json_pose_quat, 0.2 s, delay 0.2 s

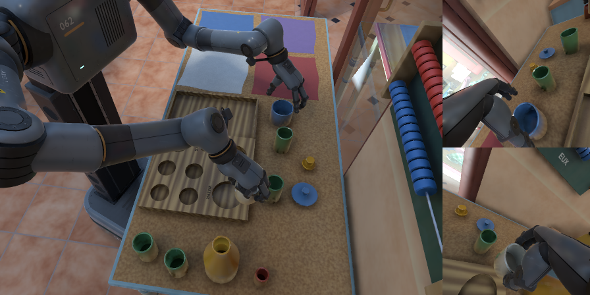R 590 -70 138, 0 0 -100, 100 -1 0, 55, tips 17 11 124, 27 84 125, 6 82 125, -14 42 57. L 542 303 98, -1 0 -100, -99 14 1, 96, tips 17 9 123, 29 -103 124, 6 -103 125, -13 -40 67. Base. Camera 719 -433 836, -29 51 -81, 87 49 0
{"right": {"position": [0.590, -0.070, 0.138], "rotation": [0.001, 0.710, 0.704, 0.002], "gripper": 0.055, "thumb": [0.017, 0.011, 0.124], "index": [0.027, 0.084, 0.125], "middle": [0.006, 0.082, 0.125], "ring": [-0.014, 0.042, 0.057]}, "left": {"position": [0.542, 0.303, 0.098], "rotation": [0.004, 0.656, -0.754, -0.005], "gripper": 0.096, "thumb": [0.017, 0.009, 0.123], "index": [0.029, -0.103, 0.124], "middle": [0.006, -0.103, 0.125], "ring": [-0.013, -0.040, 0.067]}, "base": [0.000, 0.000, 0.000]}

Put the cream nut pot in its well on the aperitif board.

{"right": {"position": [0.507, -0.052, 0.136], "rotation": [0.000, 0.760, 0.650, -0.003], "gripper": 0.041, "thumb": [0.018, 0.030, 0.122], "index": [0.026, 0.074, 0.124], "middle": [0.006, 0.072, 0.122], "ring": [-0.013, 0.043, 0.056]}, "left": {"thumb": [0.017, 0.010, 0.123], "index": [0.029, -0.104, 0.124]}}
